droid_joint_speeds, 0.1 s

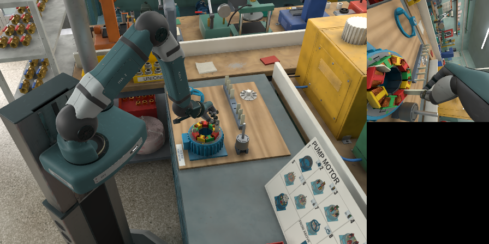R joints -76 50 121 -44 -44, 204 527 171, 50 27 -82, -34 94 11, 0, tips 16 41 124, 17 55 125, 7 45 62. Torso joints 859. Base. Camera 727 -351 1113, -46 57 -68, 80 60 -4

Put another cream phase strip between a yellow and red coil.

[0.00, 0.32, -0.15, -0.17, 0.00, 1.00, 0.000, 0.000, 0.000, 0.000, 0.000, 0.000, 0.000, 0.000, 0.000, 0.000, 0.000, 0.000, 0.00]
